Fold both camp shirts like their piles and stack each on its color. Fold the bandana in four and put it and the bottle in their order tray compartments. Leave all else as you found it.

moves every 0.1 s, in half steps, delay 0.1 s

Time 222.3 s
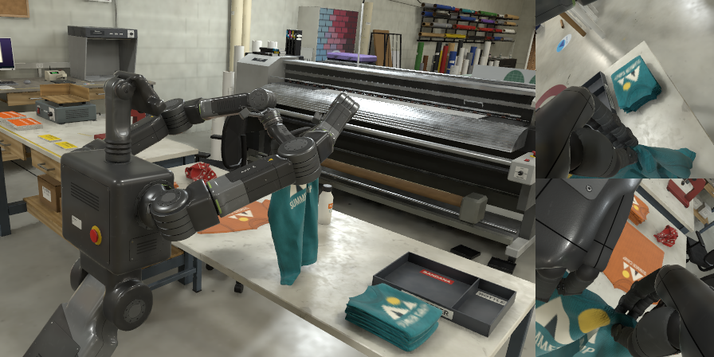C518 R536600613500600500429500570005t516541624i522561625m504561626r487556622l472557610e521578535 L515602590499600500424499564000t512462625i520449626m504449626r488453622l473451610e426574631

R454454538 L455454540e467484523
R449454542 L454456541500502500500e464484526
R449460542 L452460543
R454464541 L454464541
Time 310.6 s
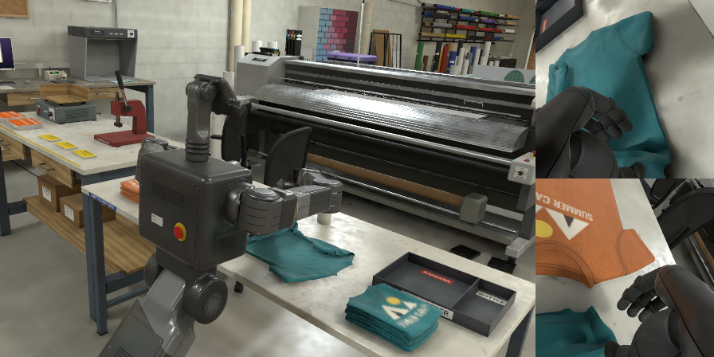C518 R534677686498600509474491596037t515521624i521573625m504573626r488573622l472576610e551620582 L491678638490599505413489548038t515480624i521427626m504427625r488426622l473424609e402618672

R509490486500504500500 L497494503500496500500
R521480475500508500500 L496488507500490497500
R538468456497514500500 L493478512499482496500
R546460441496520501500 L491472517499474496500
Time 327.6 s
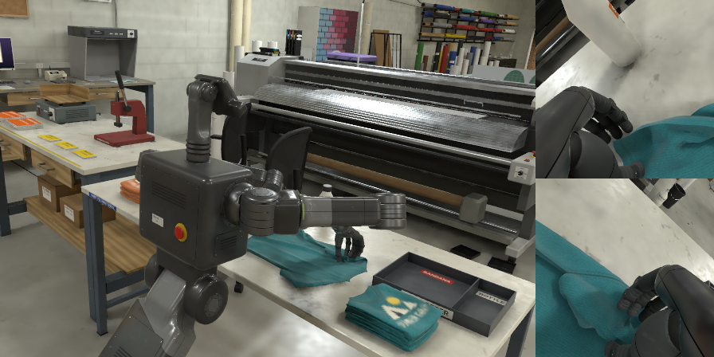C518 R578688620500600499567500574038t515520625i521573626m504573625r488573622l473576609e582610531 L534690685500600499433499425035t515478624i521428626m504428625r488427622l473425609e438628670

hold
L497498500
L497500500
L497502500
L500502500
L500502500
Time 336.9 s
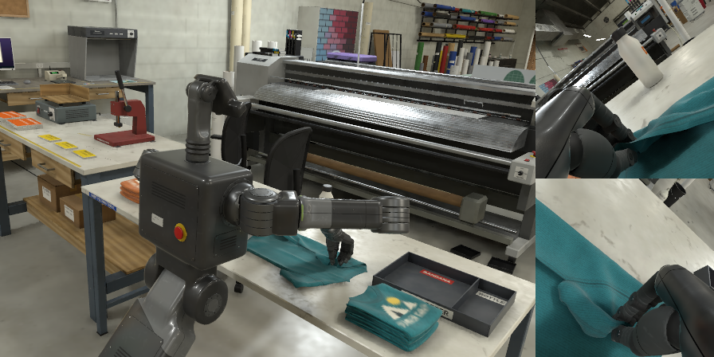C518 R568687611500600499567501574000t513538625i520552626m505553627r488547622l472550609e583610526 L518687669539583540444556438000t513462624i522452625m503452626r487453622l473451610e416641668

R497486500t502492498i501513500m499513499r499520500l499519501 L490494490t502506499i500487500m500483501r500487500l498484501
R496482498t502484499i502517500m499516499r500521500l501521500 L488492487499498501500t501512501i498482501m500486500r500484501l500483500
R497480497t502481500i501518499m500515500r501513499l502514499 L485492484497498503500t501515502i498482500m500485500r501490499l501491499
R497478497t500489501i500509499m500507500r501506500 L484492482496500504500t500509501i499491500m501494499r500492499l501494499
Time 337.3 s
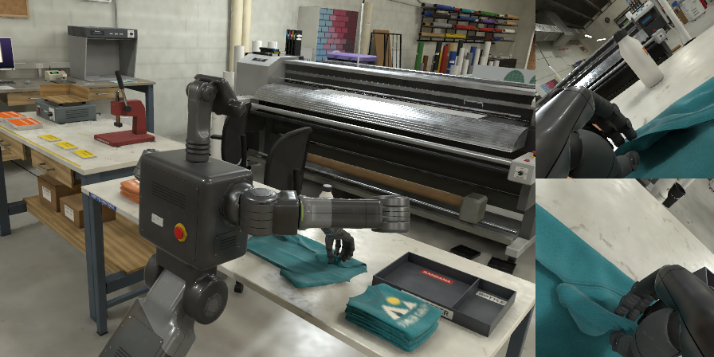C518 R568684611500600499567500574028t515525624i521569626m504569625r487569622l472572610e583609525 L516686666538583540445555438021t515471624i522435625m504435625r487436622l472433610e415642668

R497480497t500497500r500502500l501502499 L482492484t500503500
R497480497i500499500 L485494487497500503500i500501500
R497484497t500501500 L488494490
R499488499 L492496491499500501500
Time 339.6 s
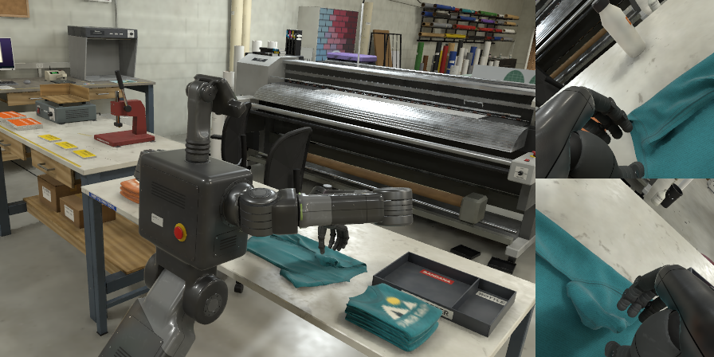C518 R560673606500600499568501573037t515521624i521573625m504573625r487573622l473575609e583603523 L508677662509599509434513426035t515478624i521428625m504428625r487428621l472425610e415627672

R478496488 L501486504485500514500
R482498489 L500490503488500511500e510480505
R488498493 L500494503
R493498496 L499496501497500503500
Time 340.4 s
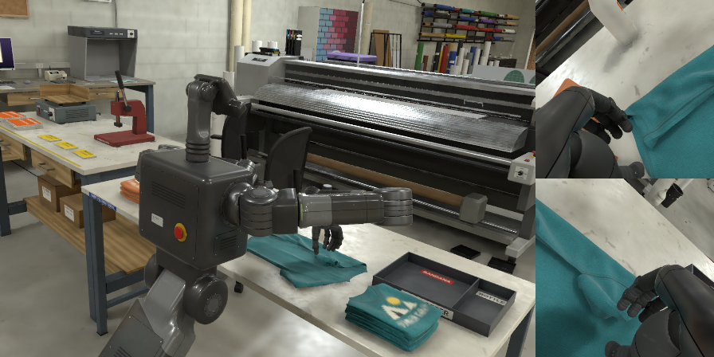C518 R556673603500600499568501573037t515521624i521573625m504573625r487573622l473575609e583603523 L508675663500600499433499426035t515478624i521428625m504428625r487428621l472425610e417624673

B484500500
B468500500
B454500501
B447500501
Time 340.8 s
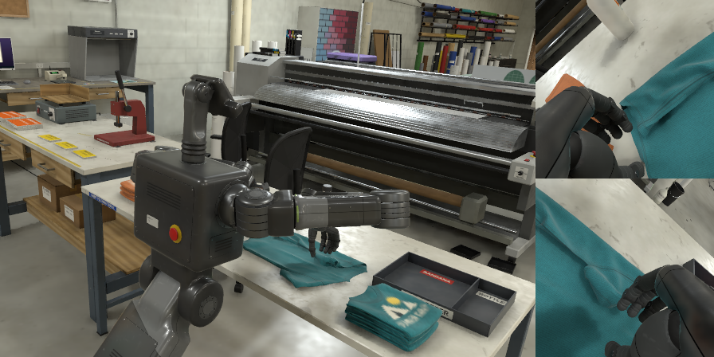C518 R548673596500600499568501573037t515521624i521573625m504573625r487573622l473575609e576603515 L500675655500600498433499426035t515478624i521428625m504428625r487428621l472425610e409624665

B448500501
B458500500
B474499500
hold
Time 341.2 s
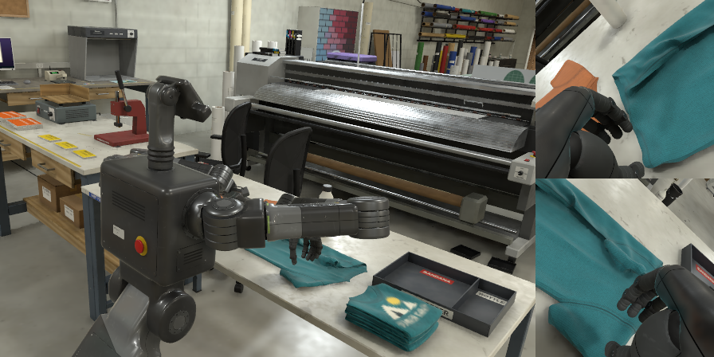C518 R535672581500600500568500573037t515521624i521573625m504573625r487573622l473575609e564603502 L487674640501600499433500425035t515478624i521428625m504428625r487428621l472425610e397624652

hold
hold
hold
hold
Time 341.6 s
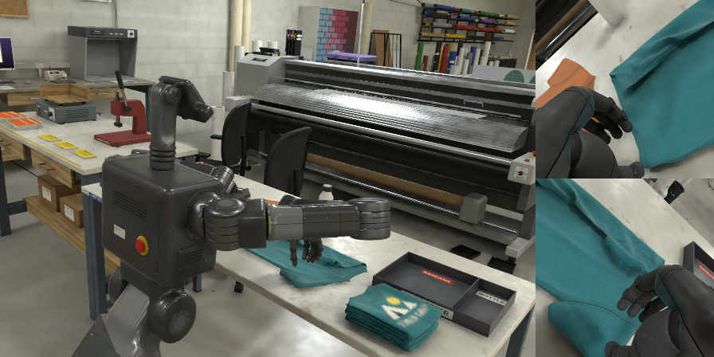C518 R537673583500600499568501573037t515521624i521573625m504573625r487573622l473575609e564603502 L489675642500600498433499425035t515478624i521428625m504428625r487428621l472425610e397624652

hold
hold
hold
hold
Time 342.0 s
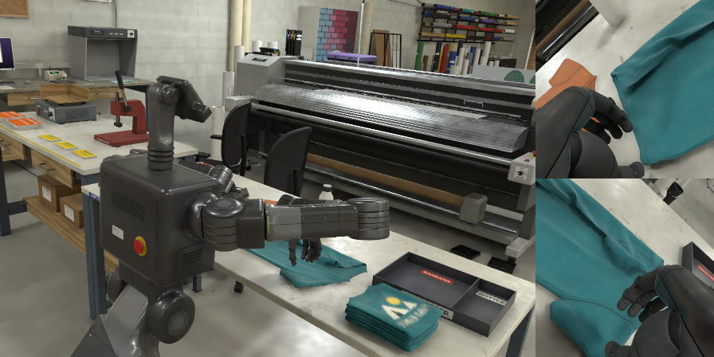C518 R536673582500600499568501573037t515521624i521573625m504573625r487573622l473575609e564603502 L488675642500600499433499425035t515478624i521428625m504428625r487428621l472425610e397624652

hold
hold
R497502494 L499502499t500498500r500501500l500501500
R496508490501500499500 L500508497501500499500t501493499i500502500m500501500
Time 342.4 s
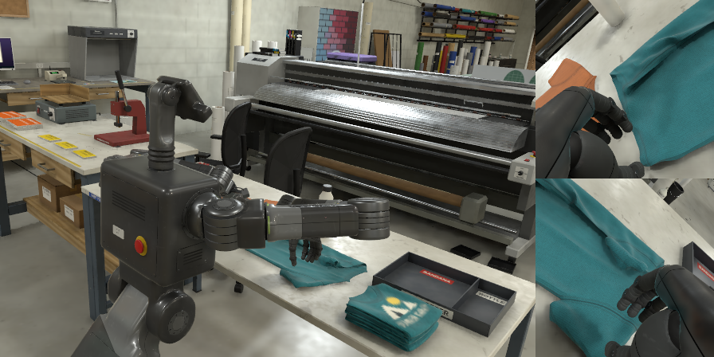C518 R536673582500600499568501573037t515521624i521573625m504573625r487573622l473575609e564603502 L488675642500600499433499425035t515478624i521428625m504428625r487428621l472425610e397624652

R496518484 L503518497t500499500i500501500
R495524480503500497500 L504524496503500497500
R494528481503500497500 L506528497504500496500
R492528483503498497500 L503530497504500496500t500502500
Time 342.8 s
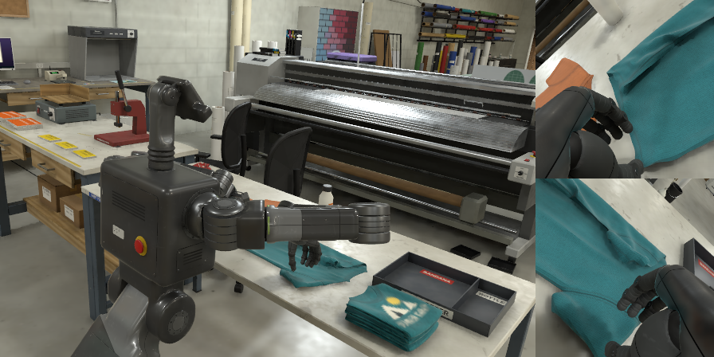C518 R535677579501600501568499573037t515521624i521573625m504573625r487573622l473575609e564606500 L489679641502600500433501425033t515476624i521429625m504428625r487429621l472426610e398626651

R495532486503498497500 L500530497
R496534490503500497500 L500532497503500497500
R496534493 L499532499
R496530496e498516507 L499530499
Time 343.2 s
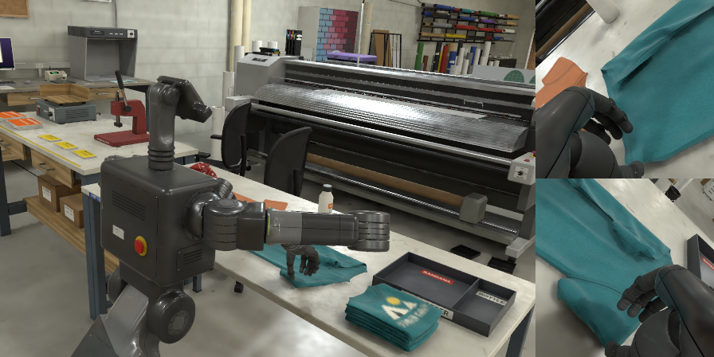C518 R535684577503600502568497574037t515521624i521573625m504573625r487573622l473575609e564611500 L490686641503600502433504426034t515477624i521429625m504429625r487429621l472426610e398630650

R497524497e500510506 L497522500
R499518499e500506506 L499516499
R500510500
hold
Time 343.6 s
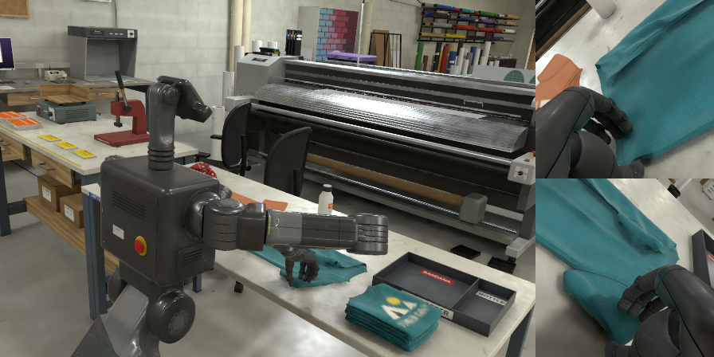C518 R535688577503600502568497573037t515521624i521573625m504573625r487573622l473575609e564613501 L489690641503600502433504426034t515477624i521429625m504429625r487429621l472426610e397632650

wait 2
L499500499
R499502499 L499502499
R499504499 L499504499
R499506499 L500504500
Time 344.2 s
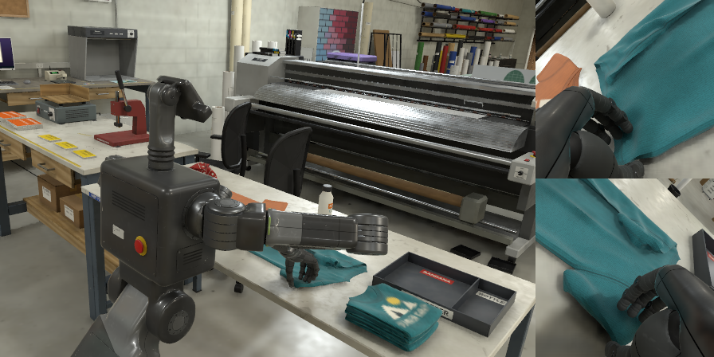C518 R535689577503600502568497573037t515521624i521573625m504573625r487573622l473575609e564613501 L489690641503600502433504426034t515477624i521429625m504429625r487429621l472426610e397632650

R499504499 L500504500
R499504499 L499504499
R499504499 L499504499
R499506499 L499506499
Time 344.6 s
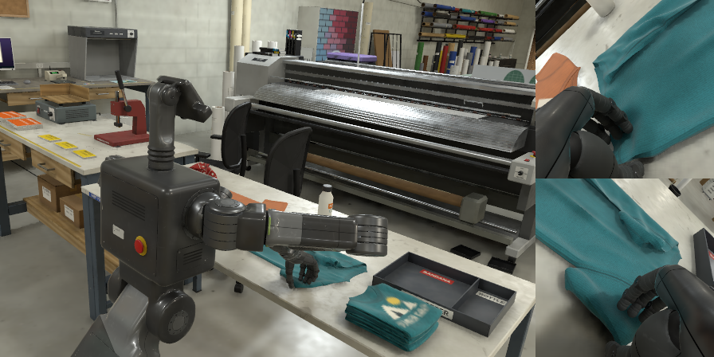C518 R535690577503600502568496574037t515521624i521573625m504573625r487573622l473575609e564614501 L490691641503600502433504426033t515477624i521429625m504429625r487429621l472426610e397633650

hold
Lm499501501
hold
Lt500500501i500500501
Ri500501501
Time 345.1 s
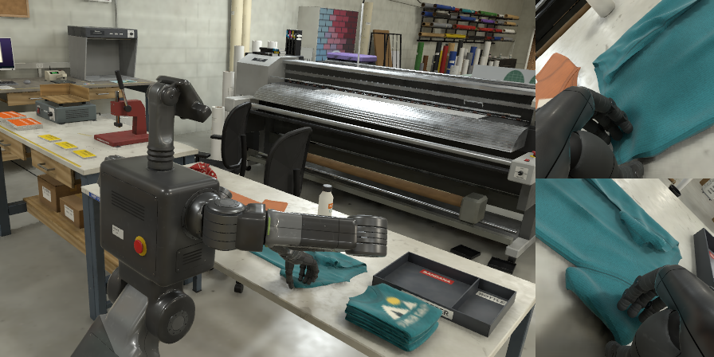C518 R535690577503600502568496574037t515521624i521573625m504573625r487573622l473575609e564614501 L490691641504600502433504426033t515477625i521429626m503430626r487429621l472426610e398633649

Rt500502500i500498500m500498500r500496500l500497500 Lt500498500i500502500m500503500r500502500l500503500
R500504500t500504500i500495500m500495500r500494500l500495500 L499506501t500494500i500507500m501506500r500504500l500505500
R501504501i500494500r500494500l500495500 L500504503r500504500
R503504503m500495500r500494500l500495500 L501504504i500506500m500505500r500504500l501506500
R503504503t500504500i500495500m500496500r500494500l500495500 L503504506t500494500i500507500m500505500r500504500l501506500
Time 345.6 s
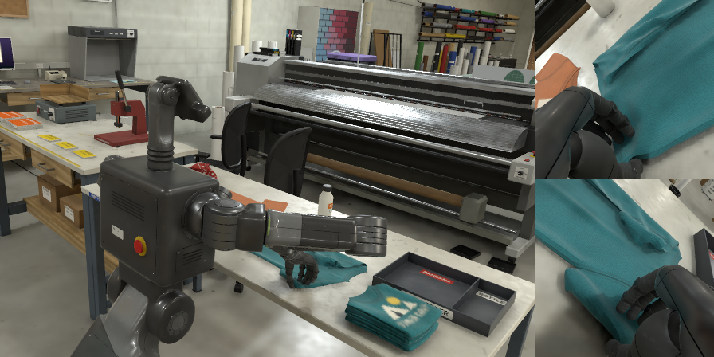C518 R535690578503600503568496574029t515523624i521568625m504568625r487566622l473570609e564614501 L490691642504600502433504426022t515473625i521436626m504436625r487433621l472432610e398633650

R503504503i500495500m500496500r500494500l500495500 L504504504t500495500i500507500m500505500r500504500l500506500
Rt500504500i500495500m500496500r500494500l500495500 L503504503t500494500i500507500m500505500r500504500l500506500
R503504500t500504500i500495500m500496500r500494500l500495500 L503504503t500494499i500507499m500505500r500504500l500506500
R503504500t500505500i500495500m500496500r500494500l500495500 Lt500494499i500507499m500505500r500504500l500506500
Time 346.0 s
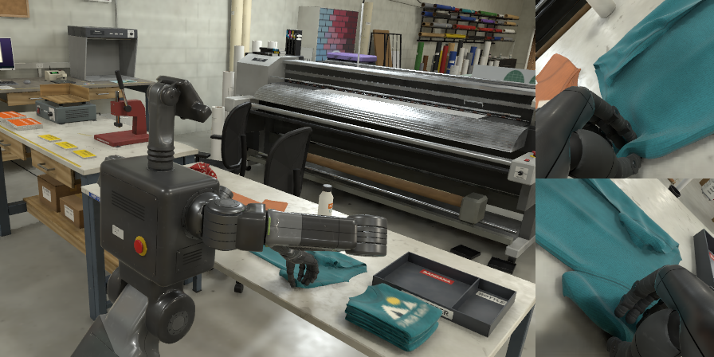C518 R535690578503600503568496574021t515527624i521562626m504563625r487558622l472563609e564614501 L491691643504600502433504426008t515467625i521444626m504443625r487438621l472440610e398633650

Rt500505500i500494500m500496500r500494499l500495500 Lt500495499i500506499m500505500r500504500l500506500
Rt500505500i500494500m500496500r500494499l500495500 L499504499t500496500i500505499m500504500r500505500l500506500
Rt500505500i500494500m500496500r500494500l500495500 Lt500496500i500505499m500504500r500505500l500506500
Rt500506500i500493499m500495500r500495500l500495500 Lt500494500i500505499m500504500r500505500l500506499
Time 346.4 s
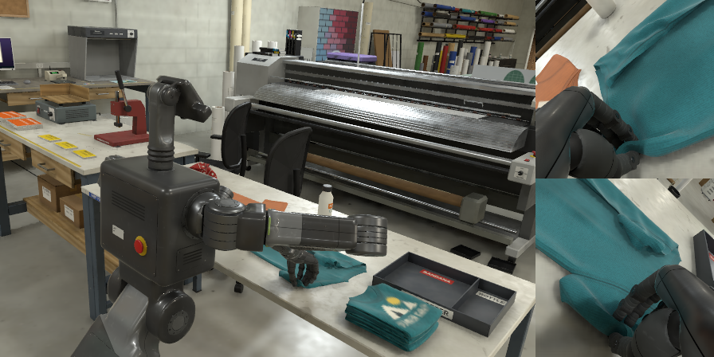C518 R536690579503600503568496574010t515532625i521556626m504558625r487551622l472557609e564614501 L491691643504600503433505426002t515465625i521448626m504448625r487444621l472447610e398633650

Rt500506500i500493499m500495500r500496500l500495500 Lt500498499m500505500r500505500
Rt500506500i500494499m500495500l500495500 Lt500496499i499502499m500503500r500505500
Rt501508499i500494498m500495500l501496500 Lt501490497i499505498m500502499r500506500
Rt501504499i500498499m500494500 Lt501485496i499506498
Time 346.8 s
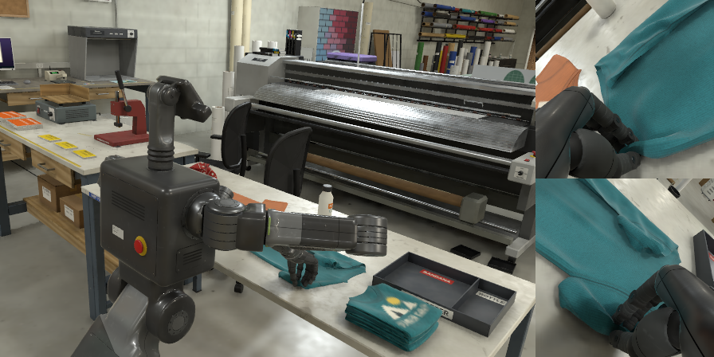C518 R536690579503600503568496574003t515534626i521551626m504553626r487547622l472550609e564614501 L491691643504600503433504426001t515466625i521450625m504450625r487450622l472451609e398633650

Rm500494500 Lt501483496i499506498m500502499
Rt501510498i499496499m500499499l500499500
Rt501515496i499493498m501499498
Rt501517495i499492497m501498498 Lt502484495i499509497m501504498
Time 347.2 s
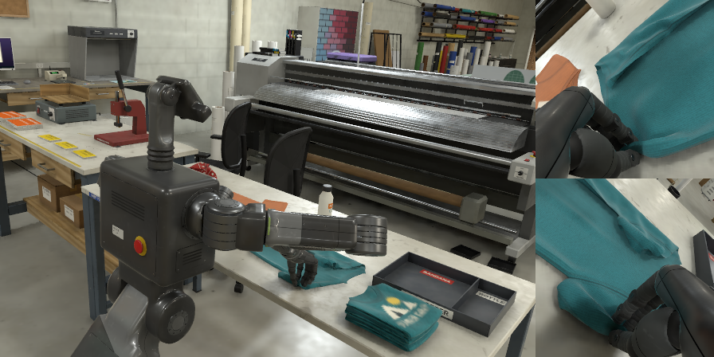C518 R536690578503600503568496574002t515535626i521552626m504552626r487547622l473549609e564614501 L491691643504600502433504426000t514464626i521449626m504449626r487453622l472451609e398633650

R500504497i499492497 L499506501
hold
R501502499499500501500t502522492i499488495m500494497 L499504501499500501500t502477492i499513495m500506497
R503496500497500503500t503531487i498483493m500492496 L500498500497500503500t504468486i498518492m500508496
R506488500496500504500t503533486 L501492501496500504500t504467485i498519492m500509496
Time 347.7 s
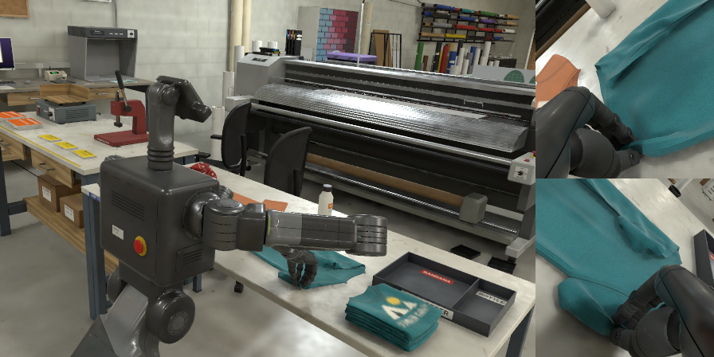C518 R536689578502600502568497574000t515537625i523551626m503552625r487547622l473549609e564613501 L491691643503600502433503426000t515464626i522449626m504449626r487453621l472451609e398632650

R507480502493500504500t503531486i496483492m501492496 L503486503494500505500t504467485
R508476506493500504500t503531486i493485493m502491496 L501482504494500505500
R508474509494500505500 L503482503494502505500t504466484m502510495
R509474513493500507500i496482492 L503484503494502505500
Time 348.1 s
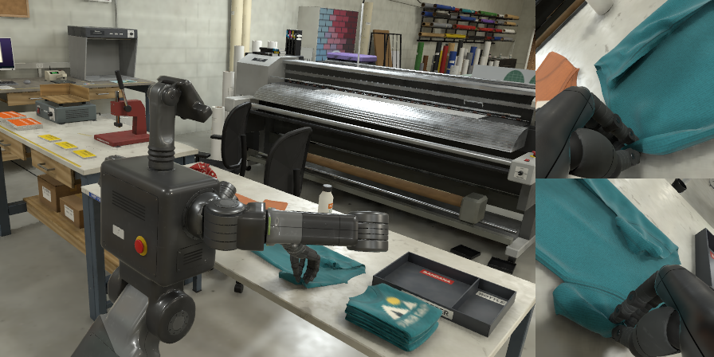C518 R537686579499600498568502574000t514540625i523551626m505553626r487547622l473549609e564610501 L491688644499600498433498426000t515464626i522450626m503450626r487453621l472451609e399631650

R514474515493500507500i496482492 L504484502493500507500i497519491
R515476516494500505500 L503488503493500507500
R518478516494500505500 L503492503494500505500t504466485
R516482515496500504500 L501494504496500504500t504466485
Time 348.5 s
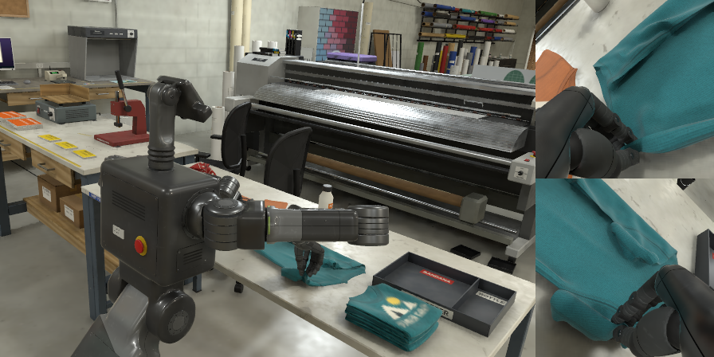C518 R540682582495600493567509573000t513540624i521552626m505554627r487547622l473549609e564607502 L492686644495600493433492426000t515463625i521449626m504450626r487453621l472451609e401629651

R512486513497500503500e500484508 L503496503497500503500
R507492507 L501496501497500503500
R501494504499500501500
R500496500
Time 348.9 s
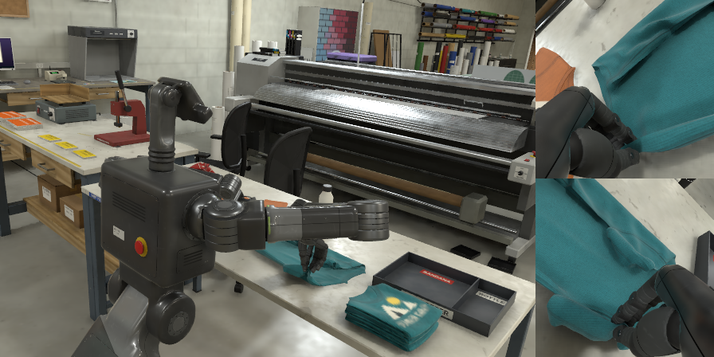C518 R542680584493599491567511573000t513540624i521552626m505554627r487547622l473549609e564604503 L492686645493599491433489426000t515463625i521449626m504450626r487453621l472451609e402629651

hold
hold
hold
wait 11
R503494503499500501500 L500496500499500501500
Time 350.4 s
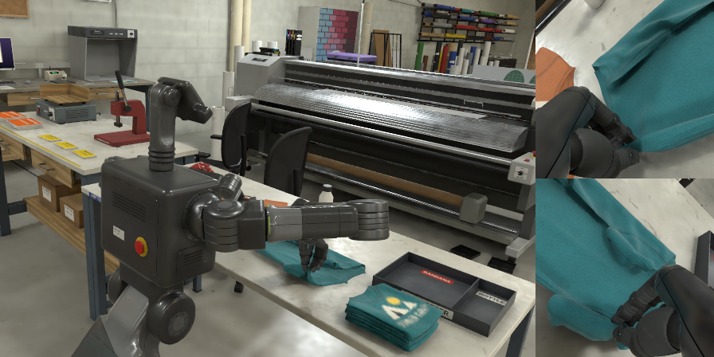C518 R542680584493599491567511573000t513540624i521552626m505554627r487547622l473549609e564604503 L492686645493599491433489426000t515463625i521449626m504450626r487453621l472451609e402629651

R508488509497500503500 L501494501497500503500
R515480516496500504500 L504492504496500504500
R518476522494498505500 L505490506494498505500
R525474526494500508500 L507490507493498507500
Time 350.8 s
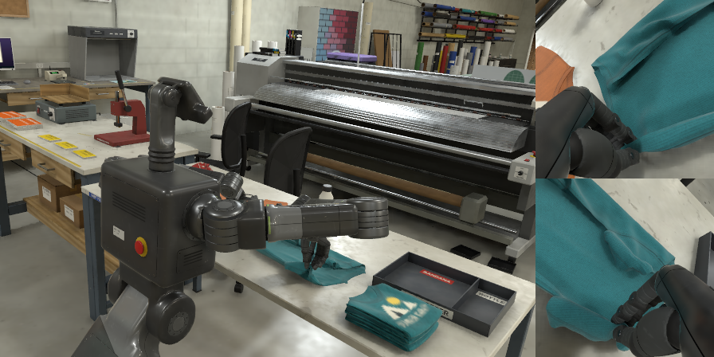C518 R544677587491599488567515573000t513540624i521552626m505554627r487547622l473549609e563603505 L493685645491599489434485427000t515463625i521449626m504450626r487453621l472451609e404628651

R526476528493500510500 L507490507491500508500e520484501
R526482528491500508500 L508492506490500510500
R524486529491500508500 L510492507490500510500
R527494529490500510500 L508496509490500510500
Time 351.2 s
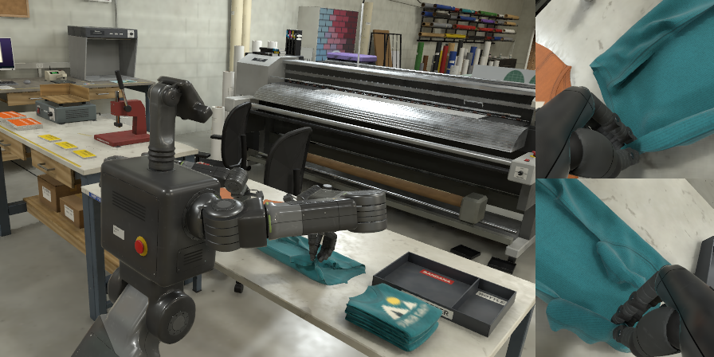C518 R549674593485597483566523572000t513540624i521552626m505554627r487547622l473549609e563601509 L495684647485597482435477428000t515463625i521449626m504450626r487453621l472451609e408626651

R529500531488500511500 L507498510490500510500
R530506532488500511500 L510498510488500511500
R530510532488500511500 L511500512487500512500
R530512532487500512500e487510550 L511500512487500512500
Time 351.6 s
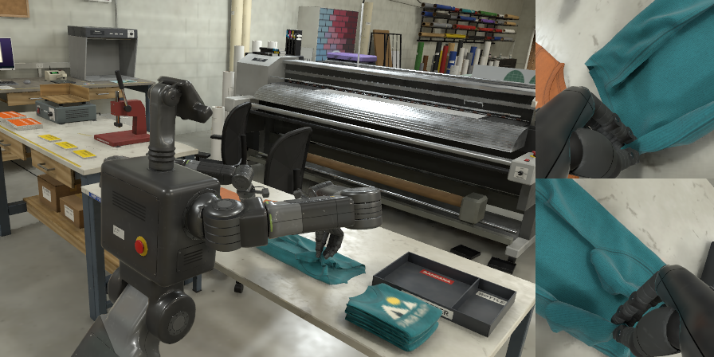C518 R555675599477594475563534570000t513540624i521552626m505553627r487547622l473549609e561602516 L496684649478594475437466430000t515463626i521449626m504450626r487453621l472451609e412625651

R530514529487500512500 L511500512487500512500
R529514531488500511500 L511500512488500511500
R527516529488500511500 L510504510488500511500
R526518528487500509500 L510506510488500511500
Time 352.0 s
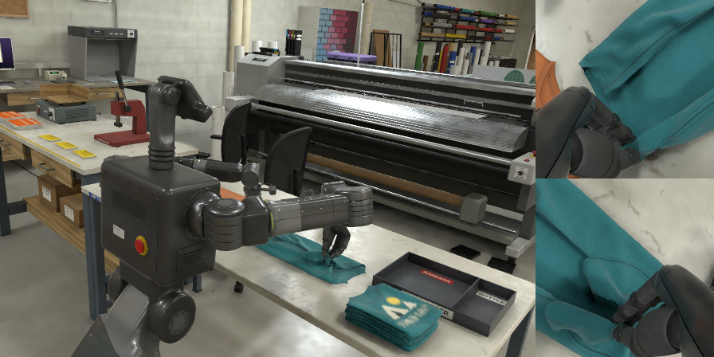C518 R560678605470589467560545566000t513540624i521552626m505553627r487547622l473549609e558606526 L498684651471590467440456433000t515463626i521449626m504450626r487453621l472451609e418625649

R526520525488500508500 L510506510488500511500
R525522524490500510500 L511508512490500510500
R523520522491500508500 L510508507490500510500
R516518515493500507500 L507508507493500507500
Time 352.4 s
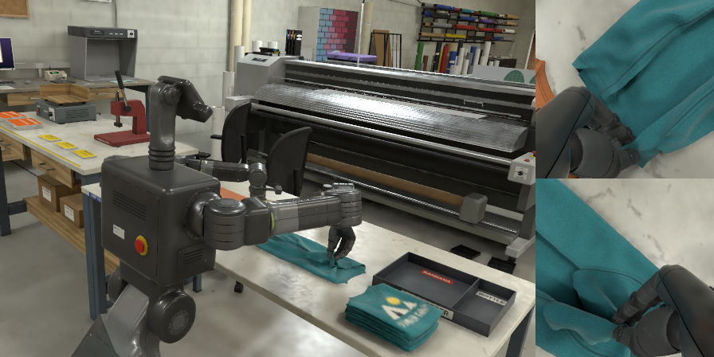C518 R565682609464584460557554562000t513540624i521552626m505553627r487547622l473549609e553611537 L500686653465585460444447437000t515463626i521449626m504450626r487453621l472451609e425626648

R510512510496500504500 L504504504494500505500
R504506504497500503500
L499498499
hold
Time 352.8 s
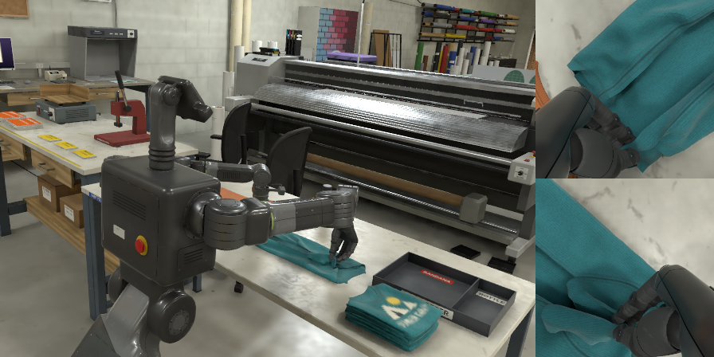C518 R567684611462582458555557561000t513540624i521552626m505553627r487547622l473549609e550614541 L501687653463583458445444439000t515463626i521449626m504450626r487453621l472451609e427626647

hold
hold
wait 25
R499496499503500497500t506527487i499483492m500490495r500501500l500501500 L500496497501500499500t504468486i499518492m501508496r500499500l500499501
R499494499506500495500t504514494i500494497m499499497r500508501l498508501 L499494496504500496500t502482493i500507497m501500498r500492501l498493501
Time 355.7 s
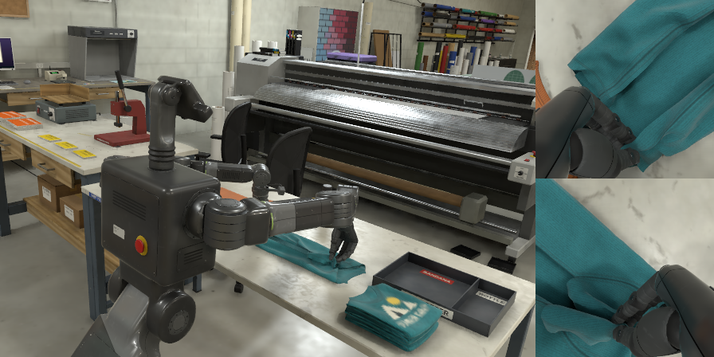C518 R567684611462583458556556561000t512540624i520552626m505553627r487547622l473549609e550614541 L501687653463583458445444438000t515463626i520449626m504450626r487453621l472451609e427626647

R500490497509500492500t503495499i501509500m499510499r500514501l498514501 L497494497509500495500t501501498i501491500m500487500r500487501l499484501
R501490499512500489500t503485500i502514500m500512499r500515500l500519500 L499496499512500492500t500511499i501485500m500486500r500478501l500482500
R501490501515500486500t503483501i500517500m500513500r500515500l501514499 L500496500513500488500t500514499i500481500m500485499r500485500
R504492504515500486500t501488501i500510499m500507500r500509499e512484478 L504498502515500486500t500511500i500489499m500492499r500492499l501493499
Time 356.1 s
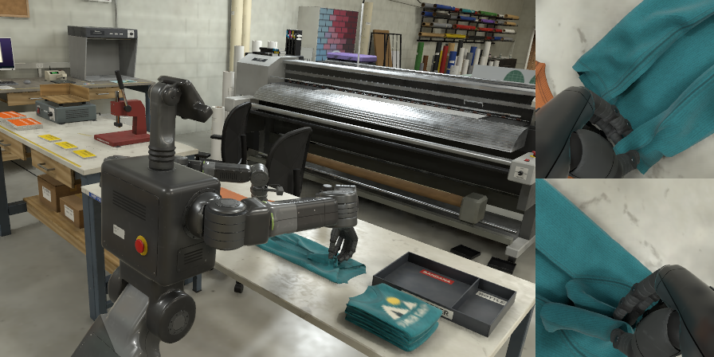C518 R567683612468588464559548565022t515528624i521566626m504566625r487564622l472568610e553611536 L501686654467587464442451435021t515471624i521434626m504435625r487432623l471433610e424626648

R505494506515500486500t500497500i500503499l501503499e511484482 L504498504516500485500t500504500i500497499m500496500l501496499
R507496507515500486500 L508500506515500486500
R507498504512500489500 L505500509512500489500i500501500
R506496503507500493500 L505500506507500493500
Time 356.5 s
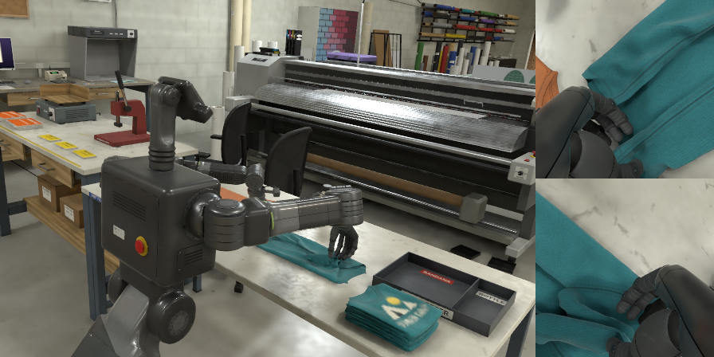C518 R569683613476593472563537569029t515525624i521569625m504569625r487568621l473571609e555609533 L503687655475593472438463431029t515475624i521431625m504431625r487431622l472429609e420627649

R501498501504500496500 L503500503504500496500
R500498500
L499498499
hold
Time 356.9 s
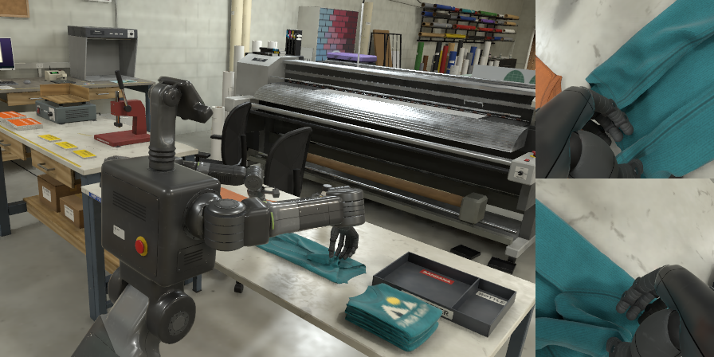C518 R569683614478594474563534569029t515525624i521569625m504569625r487568621l473571609e556609532 L503687656477594474438465430029t515475624i521431625m504431625r487431622l472429609e420627649

hold
R500484497503500497500 L499486499503500497500e497488503
R500470497509500495500 L500472497507500493500
R500454494513498491500 L500456494510502488500
R500452492515496489500 L500454492513506485500
R503454486515488489500 L495452488512514483500
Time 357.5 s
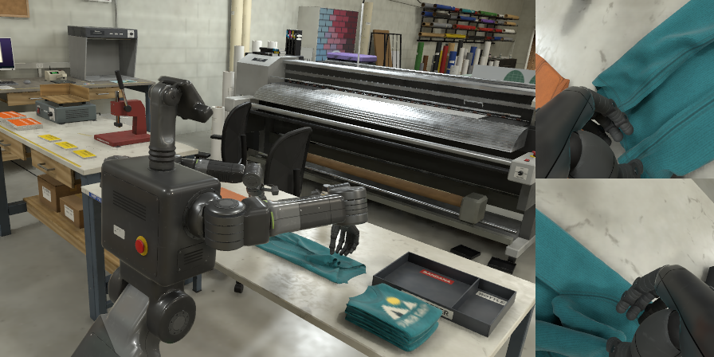C518 R570677613482596479564528572028t515525624i521569625m504569625r487568621l473571609e558605527 L504682656482596479435472429029t515475624i521431625m504431625r487431622l472429609e416624650

R506462483516480491500 L491456484510522485500
R508470476514474492500 L485462478509526486500
R511472471514474492500 L483468472510526488500
R511476465513474491500 L477472467510526488500
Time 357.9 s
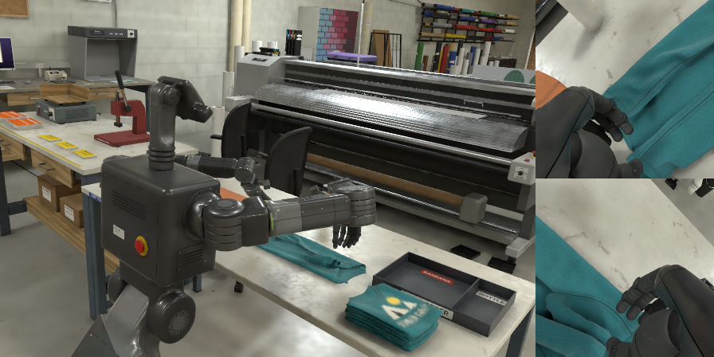C518 R572671611490599487555516582028t515525624i521569625m504569625r487568621l473571609e561603517 L502675653489599488424484437029t515475624i521431625m504431625r487431622l472429609e409622652

R510478464514474492500e512494440 L473474465509526486500
R511484462514474492500 L472478464509526486500
R511486462514474492500 L474480464508526488500
R510492464510474493500 L479486462506526492500
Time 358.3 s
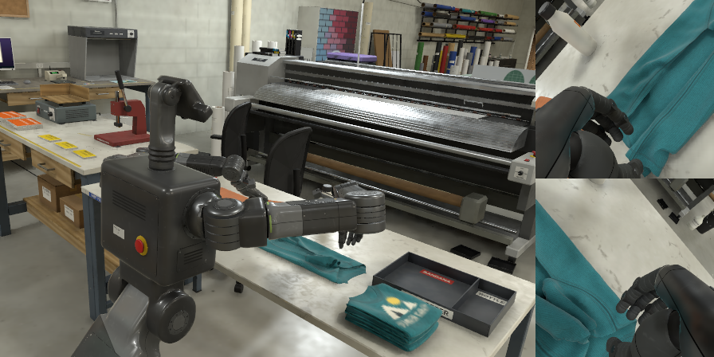C518 R574667604497600496541505591028t515525624i521569625m504569625r487568621l473571609e563602504 L498670647497600496413495451029t515475624i521431625m504431625r487431622l472429609e399621652

R510492466507472496500 L481488465504528493500
R507494466504470499500 L484490463502530496500
R504494466501470501500 L487490460500530497500
R501496466500470500500 L492490453500530500500
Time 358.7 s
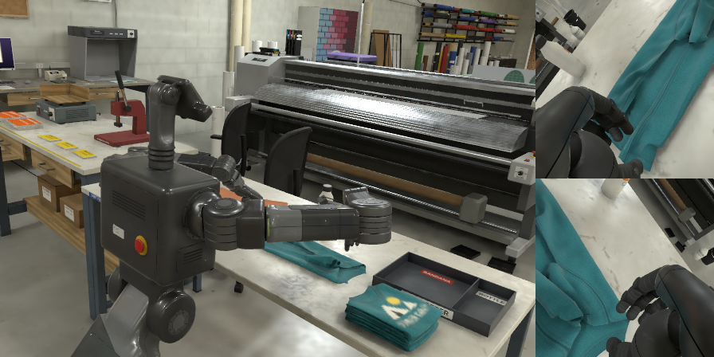C518 R576666598500600500523500597028t515525624i521569625m504569625r487568621l473571609e564604496 L495668640500600499405500468029t515475624i521431625m504431625r487431622l472429609e394621652

R503496465500470500500 L492492450500530500500
R500496465500472500500 L493494452499528501500e503490503
R500494465500474500500 L495494453499526501500
R498496472500478500500 L496494463500522500500
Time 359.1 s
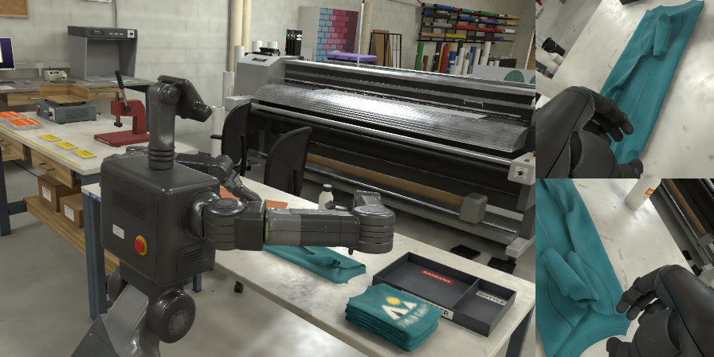C518 R577666592500600500504500600028t515525624i521569625m504569625r487568621l473571609e564607490 L494667631500600499401500487029t515475624i521431625m504431625r487431622l472429609e395620652

R498496480500484500500 L498494472500516500500
R499498490e500496497 L498498486500508500500
R499498496500496500500
hold
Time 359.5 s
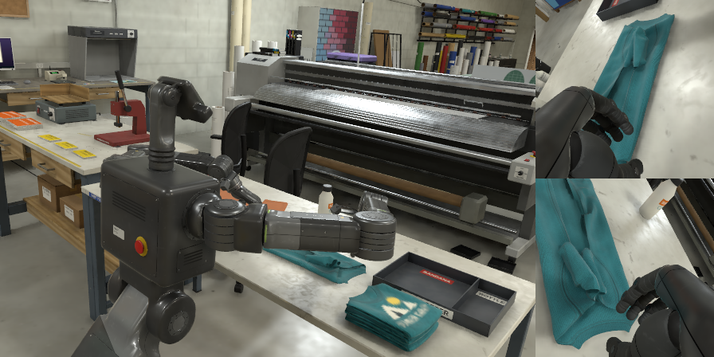C518 R577666588500600500495500600028t515525624i521569625m504569625r487568621l473571609e564607488 L494667626500600499400499496029t515475624i521431625m504431625r487431622l472429609e395620652

hold
hold
B504499500
B514498500
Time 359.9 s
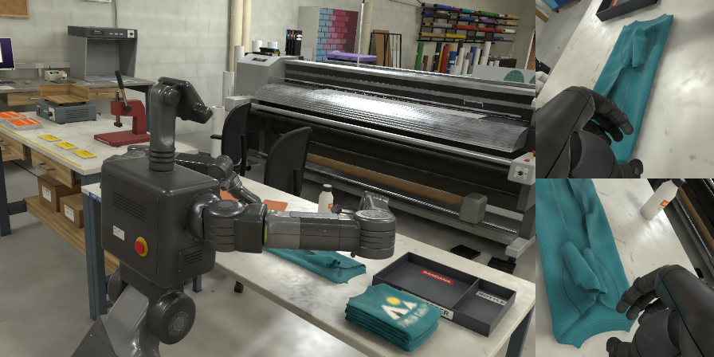C518 R577665588500600500494500600028t515525624i521569625m504569625r487568621l473571609e564607489 L494667627500600499400500496029t515475624i521431625m504431625r487431622l472429609e396620653

B529496501
B541494501
B547492501
R505504506499500501500 B544493500
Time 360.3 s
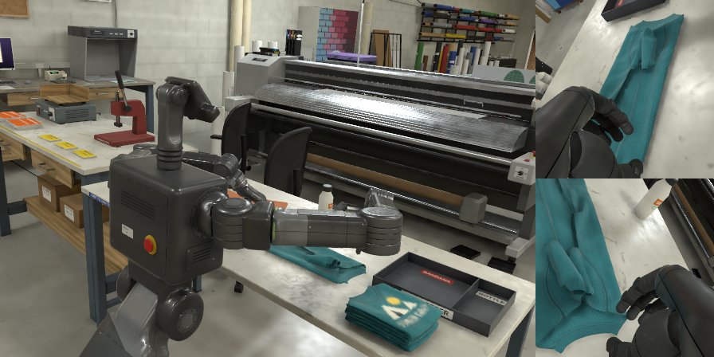C518 R586665596501600500494500600028t515525624i521569625m504569625r487568621l473571609e576607499 L503666634500600499400500496029t515475624i521431625m504431625r487431622l472429609e407620662

B535495500
L490492493 B520497500
hold
hold
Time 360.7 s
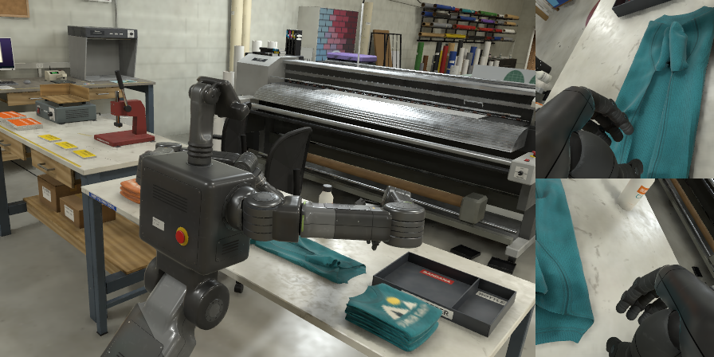C518 R597666605500600500494500600028t515525624i521569625m504569625r487568621l473571609e584606504 L514667643499600499400499496029t515475624i521431625m504431625r487431622l472429609e414620668

hold
hold
hold
hold
